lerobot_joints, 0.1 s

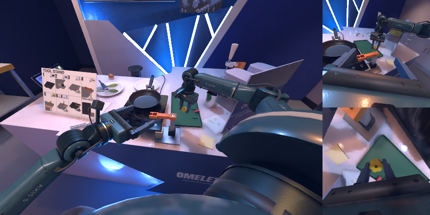R joints 52 67 -54 85 -104 89 -90, 460 -454 120, 0 0 -100, 97 25 0, 35. L joints 48 19 -65 111 -123 31 -3, 406 -160 269, 21 -96 -19, -98 -21 -1, 110. Torso joints 415. Base. Head -34 40. Camera 100 -47 573, 64 -43 -64, -56 -83 0
{"right_j1.pos": 52.0, "right_j2.pos": 67.1, "right_j3.pos": -53.8, "right_j4.pos": 85.5, "right_j5.pos": -103.6, "right_j6.pos": 89.1, "right_j7.pos": -90.3, "right_grip.pos": 32, "left_j1.pos": 48.5, "left_j2.pos": 19.2, "left_j3.pos": -64.7, "left_j4.pos": 110.9, "left_j5.pos": -122.8, "left_j6.pos": 30.8, "left_j7.pos": -2.5, "left_grip.pos": 100, "t1.pos": 415.0, "forward.pos": 0.0, "left.pos": 0.0, "turn_left.pos": 0.0, "pan.pos": -33.9, "tilt.pos": 39.9}

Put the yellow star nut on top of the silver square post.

{"right_j1.pos": 54.9, "right_j2.pos": 68.0, "right_j3.pos": -53.1, "right_j4.pos": 95.4, "right_j5.pos": -101.6, "right_j6.pos": 94.7, "right_j7.pos": -95.0, "right_grip.pos": 0, "left_j1.pos": 48.4, "left_j2.pos": 19.2, "left_j3.pos": -64.6, "left_j4.pos": 110.9, "left_j5.pos": -122.9, "left_j6.pos": 30.9, "left_j7.pos": -2.4, "left_grip.pos": 100, "t1.pos": 415.0, "forward.pos": 0.0, "left.pos": 0.0, "turn_left.pos": 0.0, "pan.pos": -34.0, "tilt.pos": 39.9}
